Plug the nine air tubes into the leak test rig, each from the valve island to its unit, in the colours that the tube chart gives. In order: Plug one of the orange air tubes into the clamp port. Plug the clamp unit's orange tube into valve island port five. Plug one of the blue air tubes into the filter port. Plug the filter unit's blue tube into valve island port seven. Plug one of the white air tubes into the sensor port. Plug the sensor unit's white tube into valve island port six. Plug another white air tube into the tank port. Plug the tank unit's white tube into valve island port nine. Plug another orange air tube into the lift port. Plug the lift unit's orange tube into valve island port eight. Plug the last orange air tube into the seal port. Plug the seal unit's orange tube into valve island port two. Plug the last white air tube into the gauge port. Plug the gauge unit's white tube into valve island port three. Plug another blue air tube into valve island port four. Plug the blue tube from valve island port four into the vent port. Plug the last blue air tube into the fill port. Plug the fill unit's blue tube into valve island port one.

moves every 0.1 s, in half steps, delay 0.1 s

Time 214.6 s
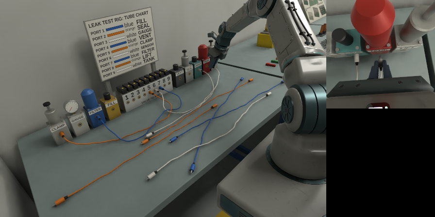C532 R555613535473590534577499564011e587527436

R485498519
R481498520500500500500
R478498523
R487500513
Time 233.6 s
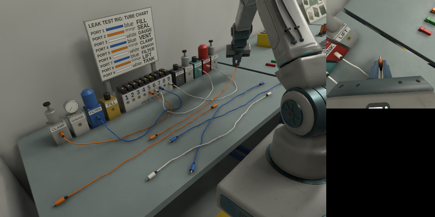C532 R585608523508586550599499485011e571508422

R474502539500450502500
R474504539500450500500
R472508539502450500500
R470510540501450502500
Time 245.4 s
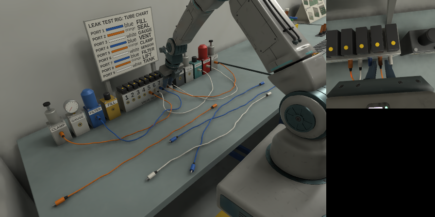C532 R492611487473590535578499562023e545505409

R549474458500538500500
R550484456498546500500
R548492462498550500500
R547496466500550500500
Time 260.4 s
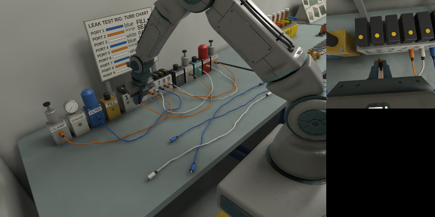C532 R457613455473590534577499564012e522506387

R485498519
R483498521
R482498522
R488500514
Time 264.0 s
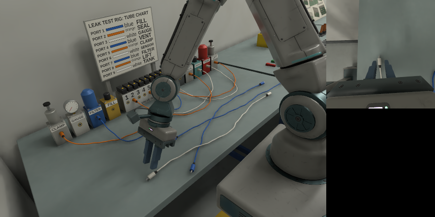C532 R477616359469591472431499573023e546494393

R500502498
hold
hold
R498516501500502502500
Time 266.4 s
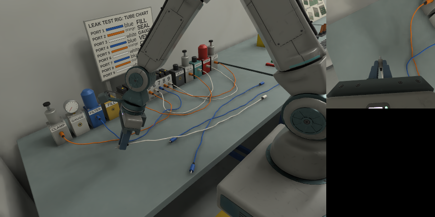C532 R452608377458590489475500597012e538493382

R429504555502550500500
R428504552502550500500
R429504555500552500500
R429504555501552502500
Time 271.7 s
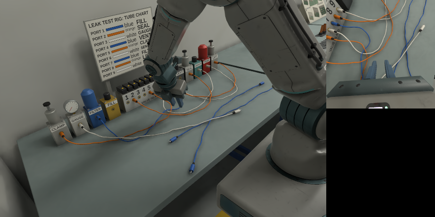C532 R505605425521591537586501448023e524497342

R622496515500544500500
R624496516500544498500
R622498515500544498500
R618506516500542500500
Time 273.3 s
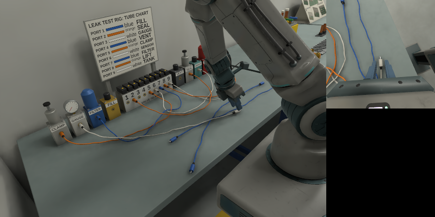C532 R561620431539591517540500408023e521499367

R500520500
R500512498
R500506500500500500477
hold
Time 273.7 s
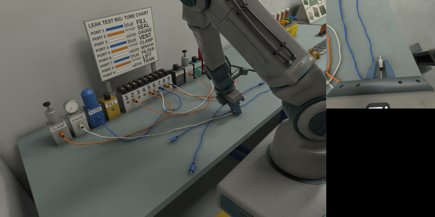C532 R561624431539591517540500408023e519502371

hold
hold
R498500501
R493480502
R485456504
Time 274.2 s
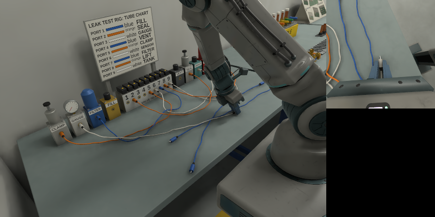C532 R561624431539591516540500408011e519502371

R469430507500494500500
R454420512500486500500
R431442514500472500500
R413474518500458498500
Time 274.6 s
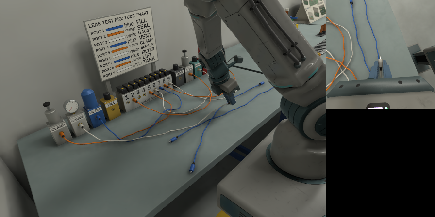C532 R554611433538591518544500410011e524496360

R407494521500450498500
R407500521500448500500
R407502519500448502500
R407504519500448500500
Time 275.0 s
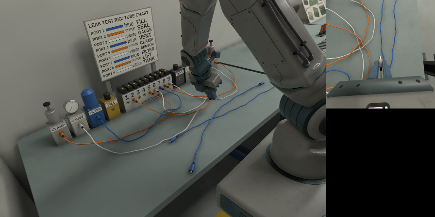C532 R535608437530590531572499431011e525495355

R407504519500448500500
R409502519500448502500
R409502519500448502500
R409504517500448500500
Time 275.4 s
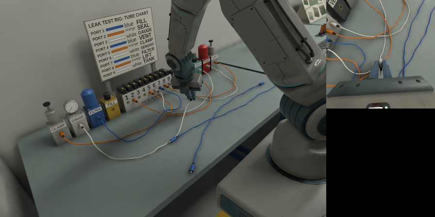C532 R515608442516590540593499464011e525495357

R407504517500450500500
R407502519500450502500
R409502519500448502500
R409504519500448502500
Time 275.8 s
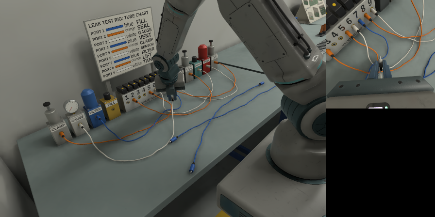C532 R495609446500590543600499502011e525496364

R411506520500450502500
R414508524500450502500
R425514531500450502500
R437518538498452500500
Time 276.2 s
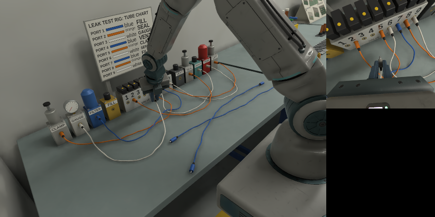C532 R475610451483590540592500540011e525498377

R453518540498464500500
R467514535500478502500
R483506521
R496502507
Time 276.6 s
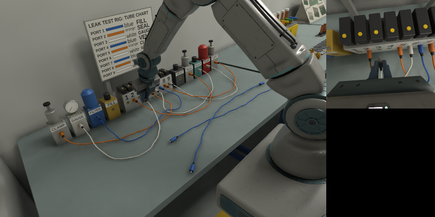C532 R464613459473590533578500563011e527504392

hold
R500500498500500500500
R500500500
R495498505
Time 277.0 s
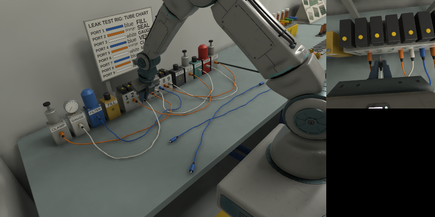C532 R463613460473590533577500564011e527505393

R491496512
R488498518
R487500520
R485500521
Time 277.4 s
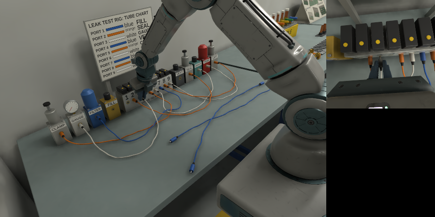C532 R461613462473590533577500564011e526506394

R482498522
R491500512
R500500498
R503500497
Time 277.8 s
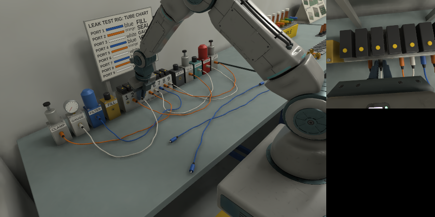C532 R460613464473591533577500564011e525508396

hold
hold
R503500497499500498512
hold
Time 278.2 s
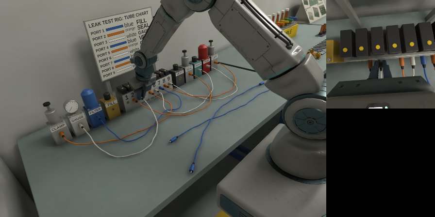C532 R460613464473590533577500564011e525507395

R503500497500500500500
R500500500
R506490493500498500500
R516472477500496500500
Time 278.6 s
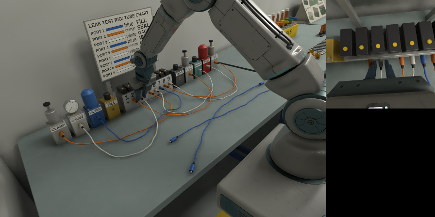C532 R460613464473590533577500564023e525507395

R528464460500486500500
R535470441500468500500
R537482433498454500500
R535492432498448500500
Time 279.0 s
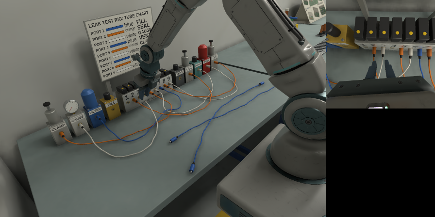C532 R466607453468590528565499576023e534499392

R531496433500448500500
R529496433500448500500
R531496431498446501500
R531496433498446501500
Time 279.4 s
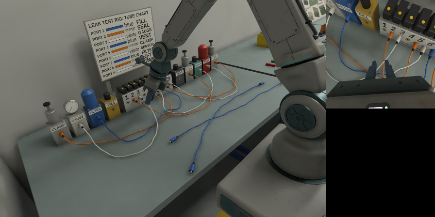C532 R473606438460590514531499595023e550494396

R530496435498448500500
R529496433498448500500
R531498433498448500503
R532498434500448500500
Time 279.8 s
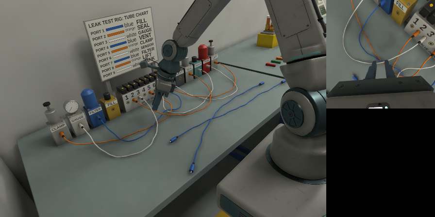C532 R480605424458591497492499600023e563493400

R531498433500446500500
R529498433498446500500
R531496433498448500500
R531496433498448501500
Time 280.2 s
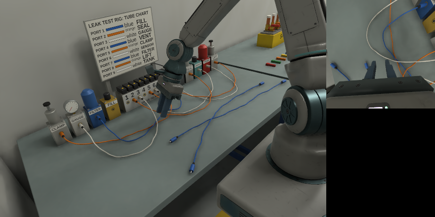C532 R486605409463591481453499588026e571493404

R531498433500448502500
R530498435500448500500
R531498433500448498500
R531498433500448500500
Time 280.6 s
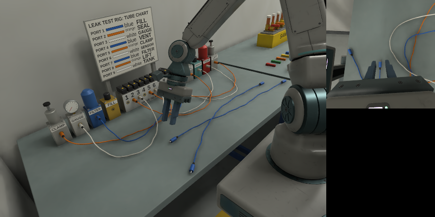C532 R493604394473591469423499564026e576495406

R531498433498448500500e499504504
R531496433498448500500e493504502
R531500429500448500503e488506507
R534510428500450500500
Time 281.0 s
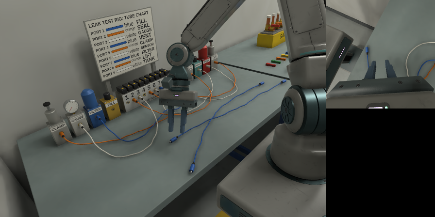C532 R500604380488591460404499529026e576495407

R533528432500458500500
R530552437498470500500
R522562452498482500503
R516554469500494500503
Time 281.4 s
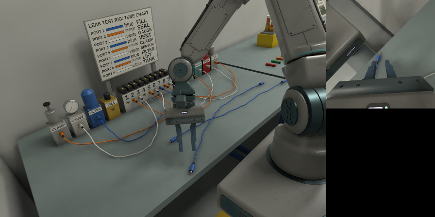C532 R506612365499591458400500501027e569498410

R508534483500500500500
R503514495
R500502500500500500500
hold
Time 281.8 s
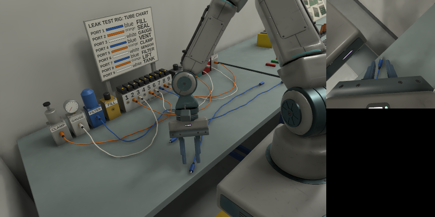C532 R507618362500591458400500500029e562501412

hold
hold
hold
R501518502500498500500
R501534502
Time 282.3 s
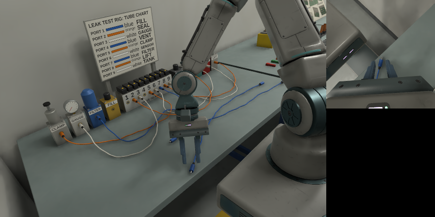C532 R508619362500591458400500499029e562501412

R500532500500498500500
R500522500
R500512500
R500504500500500500471
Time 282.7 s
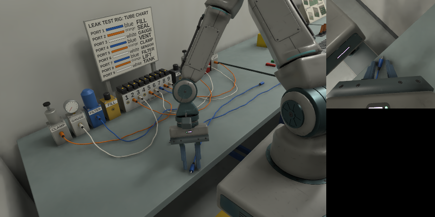C532 R508625363500591458400500498029e557505415

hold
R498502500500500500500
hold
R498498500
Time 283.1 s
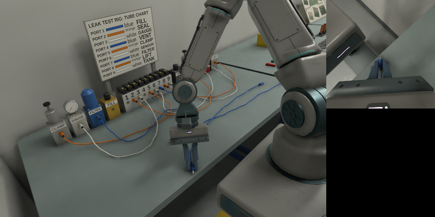C532 R508625363501591458400500498012e557505415

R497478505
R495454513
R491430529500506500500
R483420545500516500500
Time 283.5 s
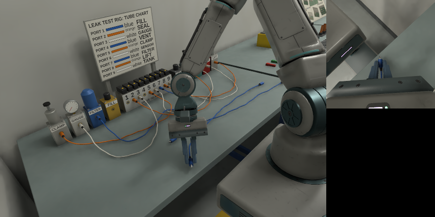C532 R507618365500591458400500498012e561503414

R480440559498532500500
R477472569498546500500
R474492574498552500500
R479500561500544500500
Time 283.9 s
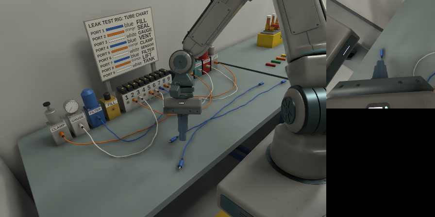C532 R502608378489591459403500525000e574497410

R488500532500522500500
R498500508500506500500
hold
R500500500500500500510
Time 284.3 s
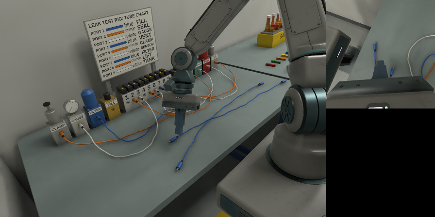C532 R500608384483591461408500540000e576497409

R498496489500502500509
R498492473500504500512
R498494450500508500500
R494502433500510500500
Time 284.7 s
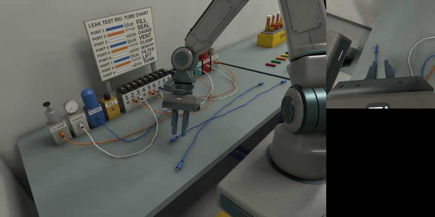C532 R500607380482591461409500542021e576496408

R493524435502510500500
R496548450
R497552468500502500500
R498542483500500500503
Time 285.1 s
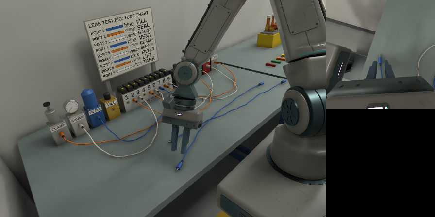C532 R499614367480591463412499547021e568494404

R500526492500500500500
hold
hold
hold
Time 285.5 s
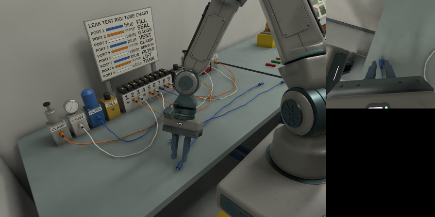C532 R498618366480591463412500547024e562496406

hold
hold
R500518500
R500534500
R500532500
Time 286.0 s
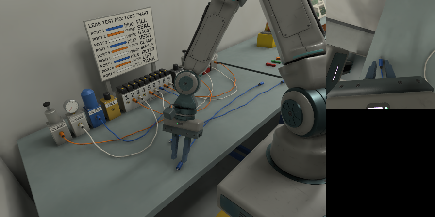C532 R499620366480591463412499547024e561497406

R500520500
R500510500
R500504500500500500476
hold
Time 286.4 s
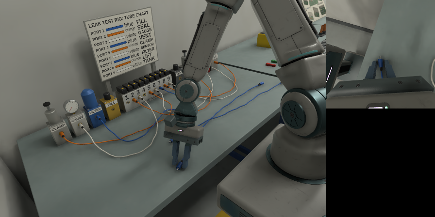C532 R498625366480591463412500547024e556500409

hold
hold
R500496502
R499478506
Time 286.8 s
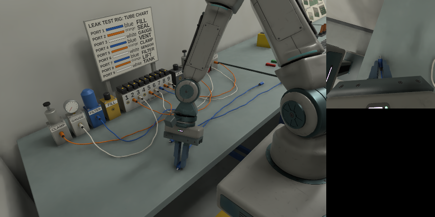C532 R498625366480591463412500547011e556500409

R495456513
R491434527500504500500
R488422542500512502500
R485442562500528502500
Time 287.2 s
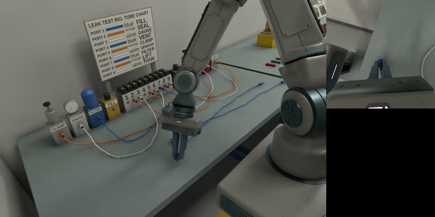C532 R497616369479591464412499548011e564496406

R481470580498542500500
R477492585498548500500
R477500585500548500500
R478502583500550500500
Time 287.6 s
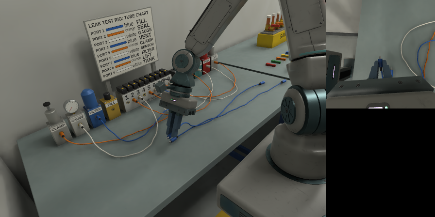C532 R494608385470590470429500570011e573493403

R480504584500550500500
R480504584502550500500
R480502582502550500500
R480502582500550498500
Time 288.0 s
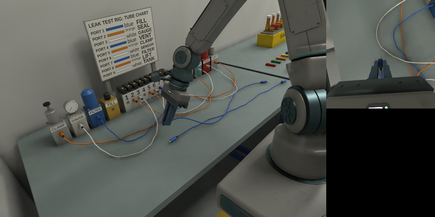C532 R489608403460590483460500591011e572492402

R480502584500548498500
R480504584500548500500
R480504582502550500500
R480502582502550500500
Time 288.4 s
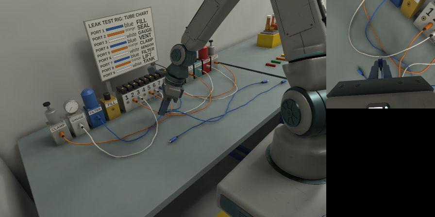C532 R485609421457590498496500600011e566492400

R478502581502550500500
R480504584500550498500
R480504584500550498500
R478504581502548500500
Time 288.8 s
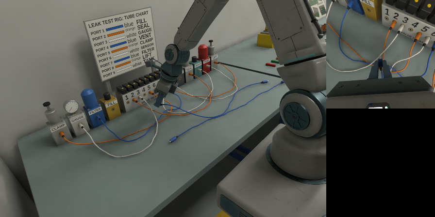C532 R481609440459590514533500594011e555493398

R475508576502548500500
R470514571500548498500
R467520562500546498500
R467518550502534500500
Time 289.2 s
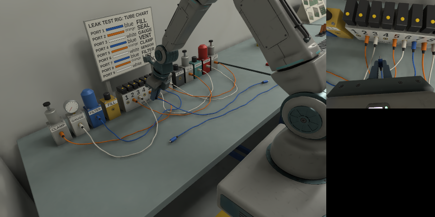C532 R475611457467590528565500576011e540498395

R473512537502520500500
R485508519
hold
R500500500
